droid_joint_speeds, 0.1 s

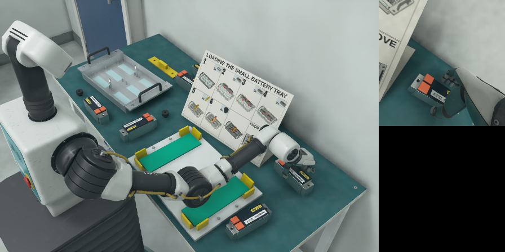R joints 49 12 58 8 -67 1, 674 -355 51, 0 0 -100, 99 -14 0, 70, tips 15 4 125, 21 89 125, 4 89 125, -12 90 122, -27 92 108. Torso joints 335. Base. Camera -153 -770 1104, 46 55 -70, 76 -65 -1

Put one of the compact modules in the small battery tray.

[0.00, 0.00, 0.00, 0.00, 0.00, 0.00, 0.44, -0.002, 0.108, 0.003, 0.001, -0.120, 0.002, 0.000, -0.121, 0.000, 0.001, -0.118, 0.000, 0.000, -0.120, 0.008, 0.000, 0.000, 0.000, 0.00]
